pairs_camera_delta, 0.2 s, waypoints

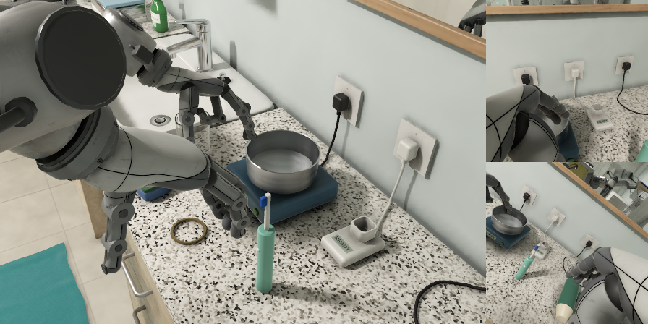R -73 71 468, 0 79 61, 88 -29 38, 104, tips 9 -10 133, 25 112 135, 7 113 135, -11 113 131. L -38 -34 793, 29 95 15, -85 33 -41, 93, tips 10 2 135, 25 -106 136, 6 -106 135, -11 -43 71. Camera 653, 0 -80 -61

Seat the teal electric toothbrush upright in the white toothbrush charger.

R: position x=+0 y=+0 z=+0 rotation rx=+0.0 ry=+0.1 rz=+0.0 | L: position x=+12 y=+27 z=-16 rotation rx=-8.5 ry=+2.9 rz=-4.6 grip=+4 thumb thumb_x=-1 thumb_y=+3 thumb_z=-1 index index_x=+0 index_y=-2 index_z=+0 middle middle_x=+0 middle_y=-1 middle_z=+0 ring ring_x=+0 ring_y=+0 ring_z=+0
